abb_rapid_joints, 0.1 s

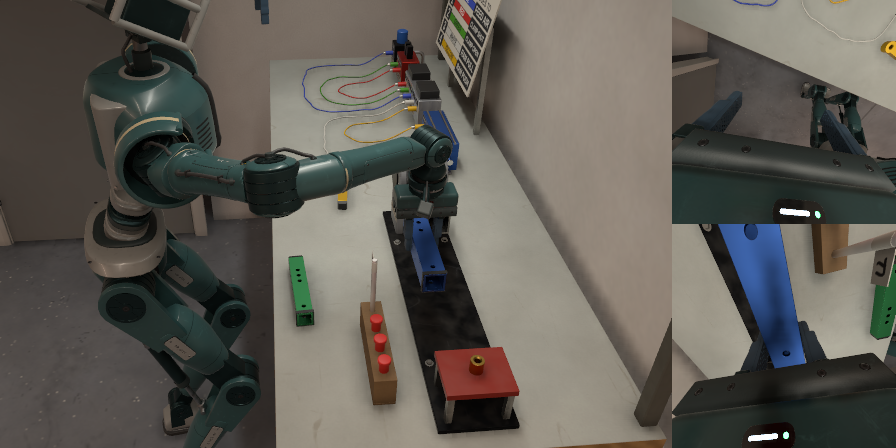R joints 120 56 -122 82 -73 86 -61, 506 -387 164, 0 0 -100, -99 15 0, 40. L joints 9 129 0 93 130 -98 3, 334 471 345, 0 0 -100, 0 -100 0, 110. Torso joints 379. Base. Camera 107 -1349 943, 19 79 -58, 97 -23 0
T_ROB_R: MoveAbsJ [119.9,55.8,-122.2,82.1,-73.1,85.6,-60.6], vmax, fine, tool0;
T_ROB_R: g_MoveTo 39.9;
T_ROB_L: MoveAbsJ [9.3,129.1,0.4,93.0,129.5,-97.7,2.7], vmax, fine, tool0;
T_ROB_L: g_MoveTo 110.0;
Set_torso [379.0];
Set_base [0.0,0.0,0.0];

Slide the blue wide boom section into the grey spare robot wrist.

T_ROB_R: MoveAbsJ [117.0,54.5,-121.7,74.4,-73.1,85.3,-66.7], vmax, fine, tool0;
T_ROB_R: g_MoveTo 29.1;
T_ROB_L: MoveAbsJ [9.3,129.0,0.3,93.0,129.5,-97.6,2.7], vmax, fine, tool0;
Set_base [-0.1,-0.2,0.0];
